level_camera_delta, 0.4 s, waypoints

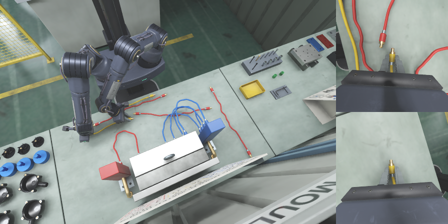R -489 1002 262, -39 92 1, -14 -7 99, 15. L -237 1003 372, 39 92 -1, 13 -6 -99, 15. Base. Camera 1019, 1 92 38, 100 -1 0

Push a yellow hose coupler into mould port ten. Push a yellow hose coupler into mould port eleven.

R547430483499466499485 L519420490500524500485 B500500500
